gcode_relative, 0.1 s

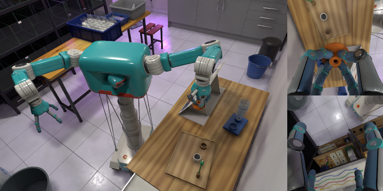R 494 -189 354, 0 0 -100, 0 100 0, 126, tips 0 -73 123, 72 0 123, 0 72 123, -72 0 123. L 277 541 396, 1 0 -100, 29 -96 1, 15, tips 0 15 121, 14 0 121, 0 -14 120, -14 0 121. Base. Camera 930 525 1083, -66 -26 -70, -27 96 -10

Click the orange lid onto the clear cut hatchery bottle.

T2 G91 G1 X-16.2 Y5.4 Z13.4 A-0.1 B0.3 C-0.5 S0.0
